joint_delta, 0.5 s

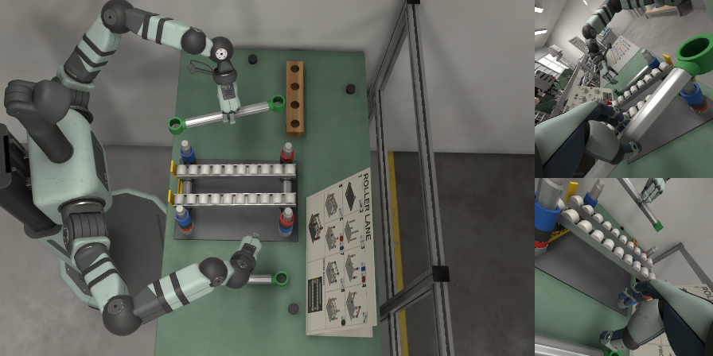R joints 153 63 33 95 51 -41 -104, 477 -342 147, 0 0 -100, 57 82 0, 54, tips 13 6 104, 20 73 106, 5 72 106, -8 34 55. L joints 137 21 55 78 30 -60 -88, 510 43 245, 0 0 -100, -1 100 0, 21, tips 13 -22 105, 21 -56 105, 5 -56 106, -8 -36 47. Torso joints 655. Base. Camera 417 -718 1656, 10 36 -93, 97 -24 2

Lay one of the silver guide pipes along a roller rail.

R522542384511523421239501t500500500i500500500m500500500r500500500 L437354497334425385459485t502477492i498513496m500512495r500500500 B500500500
